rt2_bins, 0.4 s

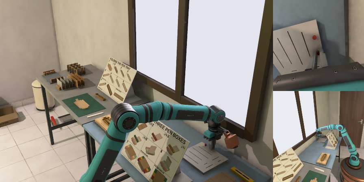R 871 30 39, -1 0 -100, 97 25 -1, 9. Base. Camera -23 -1205 1115, 29 85 -43, 94 -34 -2

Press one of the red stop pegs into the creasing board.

0 103 154 175 128 128 153 254 128 128 128
